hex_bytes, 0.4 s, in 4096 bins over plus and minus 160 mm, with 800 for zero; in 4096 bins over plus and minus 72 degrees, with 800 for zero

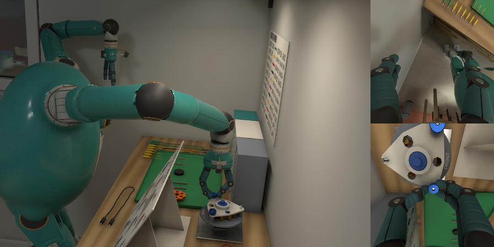R 134 592 1119, 0 100 0, -100 0 0, 12, tips 0 -15 145, 12 15 146, -12 14 146. L -315 392 1760, 0 100 0, 34 0 -94, 126, tips 0 75 145, 12 -74 147, -12 -74 147. Base. Camera 691, 2 31 95, 100 -7 0

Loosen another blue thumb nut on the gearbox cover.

7E28127FE7FF803298FFF800800800800800800800800800800800800800800800000800800800800800800800800800800800800
